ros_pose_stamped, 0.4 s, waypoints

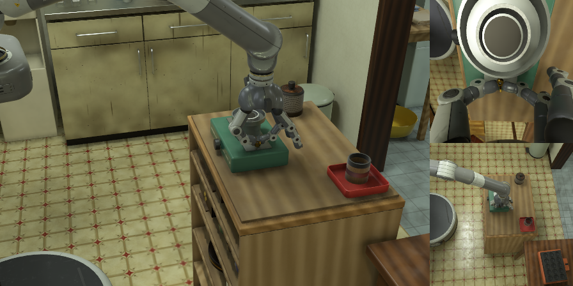R 681 -284 77, 0 0 -100, 98 -18 0, 8, tips 0 -19 158, 30 100 174, 0 12 160, -30 100 174. Camera 64 -1343 803, 36 78 -51, 91 -42 0
pose: {position: {x: 0.6806, y: -0.2844, z: 0.0768}, orientation: {x: 0.768, y: 0.640, z: 0.000, w: 0.001}}
gripper: {position: 0.0078}
thumb: {thumb_x: 0.0000, thumb_y: -0.0187, thumb_z: 0.1581}
index: {index_x: 0.0303, index_y: 0.1002, index_z: 0.1737}
middle: {middle_x: 0.0000, middle_y: 0.0124, middle_z: 0.1600}
ring: {ring_x: -0.0303, ring_y: 0.1004, ring_z: 0.1740}

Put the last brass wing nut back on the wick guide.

pose: {position: {x: 0.6808, y: -0.2843, z: 0.0760}, orientation: {x: 0.769, y: 0.640, z: 0.000, w: 0.001}}
gripper: {position: 0.0267}
thumb: {thumb_x: 0.0000, thumb_y: -0.0257, thumb_z: 0.1581}
index: {index_x: 0.0303, index_y: 0.1142, index_z: 0.1652}
middle: {middle_x: 0.0000, middle_y: 0.0239, middle_z: 0.1601}
ring: {ring_x: -0.0303, ring_y: 0.1144, ring_z: 0.1655}
